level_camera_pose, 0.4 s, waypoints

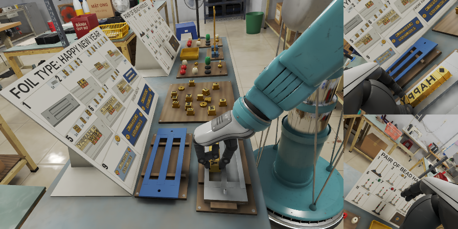R 79 60 954, 0 100 0, -92 0 38, 96, tips 15 -12 123, 21 106 124, 4 106 125. L 46 351 315, -1 100 1, 99 1 -12, 6, tips 15 -32 124, 15 -60 126, 7 -45 64. Base. Camera 379, -7 56 82, 99 13 0
R520515488500600500408500538096t500500500i500500500m500500500 L511588329499600501599501488006t500500500i500500500m500500500 B500500500

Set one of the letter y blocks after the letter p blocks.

L511588329499600501599501488008t500501500i500498500m500500501
